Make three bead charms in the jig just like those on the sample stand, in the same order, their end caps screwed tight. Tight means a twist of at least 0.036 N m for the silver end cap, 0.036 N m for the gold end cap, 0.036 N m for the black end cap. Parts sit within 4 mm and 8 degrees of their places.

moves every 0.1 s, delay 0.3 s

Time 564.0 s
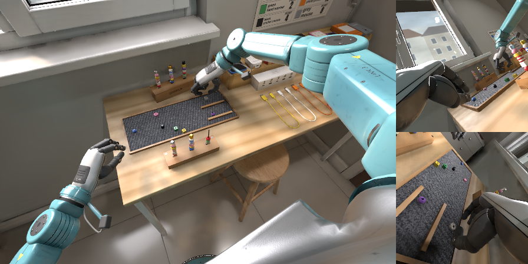C553 R508623389497599514402500480010t517529606i518565608m506543574e566553332 L445616321532559575500578438002t515462624i521445625m504444625e414602201

R500504500
R500502500
hold
hold
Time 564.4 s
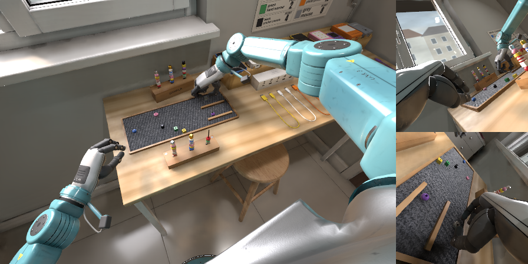C553 R508626389497599514402500480010t517529606i518565608m506543574e564555332 L445616320532559575500579438002t515462624i521445625m504444625e414602201

R501501500
R502503500
R501504500
R500504500
R500503500
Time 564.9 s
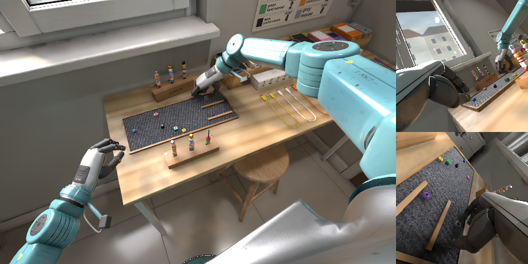C553 R508627389497599514402500480010t517529606i518565608m506543574e564555332 L445616321531559575500579438002t515462624i521445625m504444625e414602201

R500502500
hold
hold
Rt500502500i500497500
